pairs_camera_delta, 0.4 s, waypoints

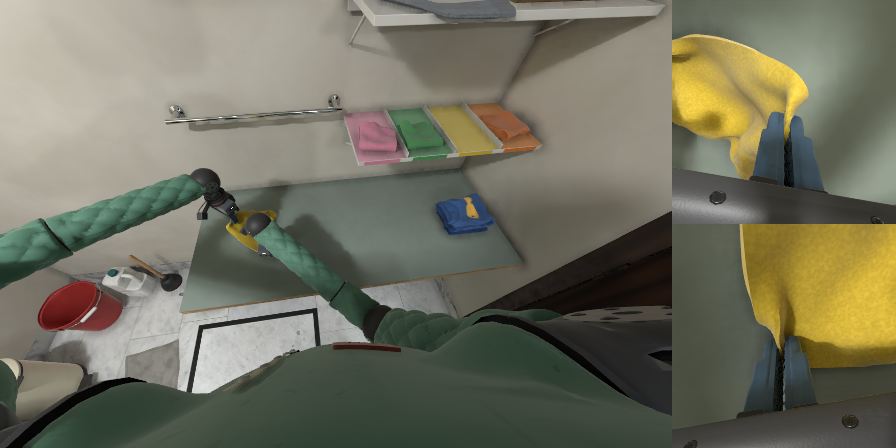R -259 114 930, 0 52 85, 2 -85 52, 4. L -406 -16 890, 7 57 82, -85 -40 35, 3. Base. Head -9 54. Camera 1603, 1 -58 -82

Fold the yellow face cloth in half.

R: position x=+16 y=-37 z=-36 rotation rx=+0.7 ry=-1.4 rz=-0.3 grip=-2 | L: position x=-2 y=-10 z=-11 rotation rx=+1.7 ry=+2.1 rz=+4.9 grip=-3 | base forward=+0 left=+0 turn_left=+0.0 | head pan=-0.1 tilt=-0.1
